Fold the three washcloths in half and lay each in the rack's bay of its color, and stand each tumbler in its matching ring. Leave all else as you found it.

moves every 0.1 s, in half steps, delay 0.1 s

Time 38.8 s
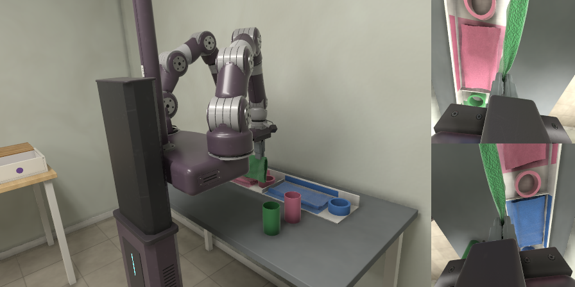C517 R538608548499600499576501565007e525491508 L510608582500600498423499436006e486488560

R518500607 L516500608
R516500601 L516500601
R513500579 L513500579
R509500552 L509500552
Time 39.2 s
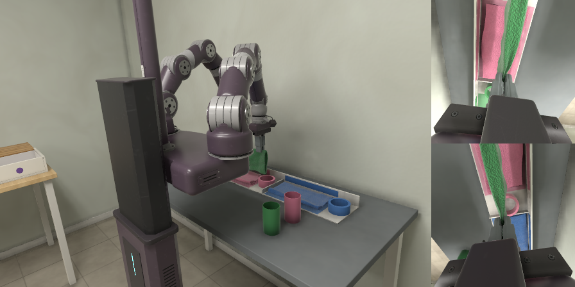C517 R542608570499600499576501565007e526503518 L513608604500600499423499436006e486495571

R504498524 L505498525
R502496506
hold
L501498497502498499500
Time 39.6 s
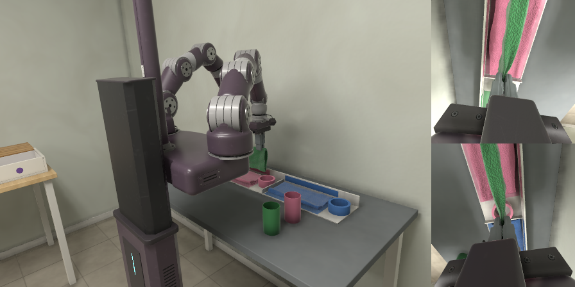C517 R543608575499600500576501565007e526508521 L514608609500600499423499436006e486498575

hold
L499498498
hold
L499498496
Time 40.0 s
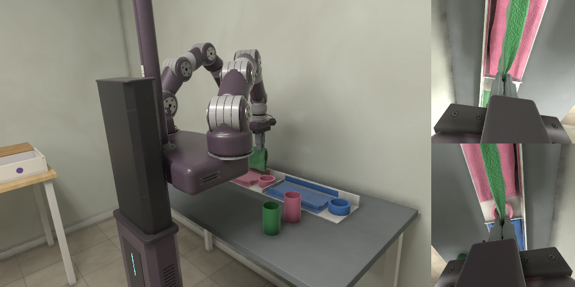C517 R543608575499600500576500565007e526508521 L514608609500600500424500435006e486497575

R501498494 L500498493
hold
hold
hold
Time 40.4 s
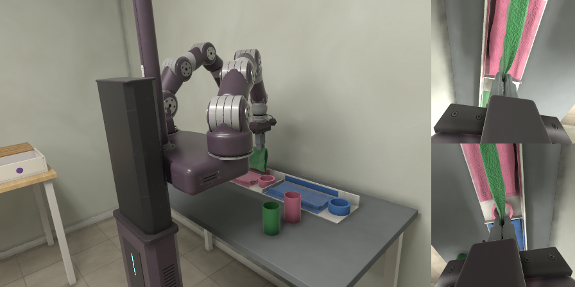C517 R543608575499600500576500565007e526508521 L514608609500600500424500435006e486497574

hold
hold
B500504500
B501512500
B502523500
